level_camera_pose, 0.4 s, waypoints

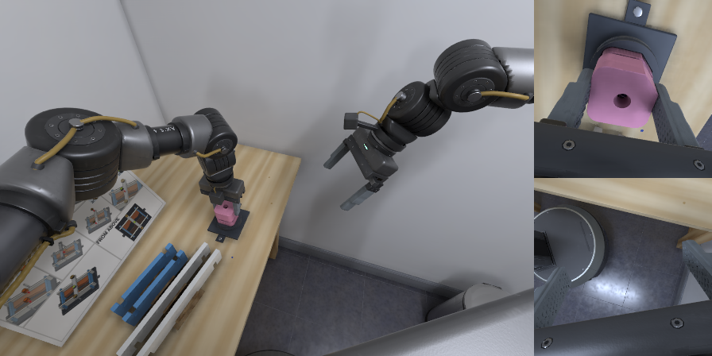R 159 429 360, -50 87 -7, -14 0 99, 110. L -119 614 420, 0 100 0, 95 0 -31, 56. Base. Head -14 49. Camera 684, 0 75 66, 100 0 0
R540607340450587493486500599110 L470654355500600500595500469056 B500500500 E500500

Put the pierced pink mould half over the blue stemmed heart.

L470654355500600500595500469046
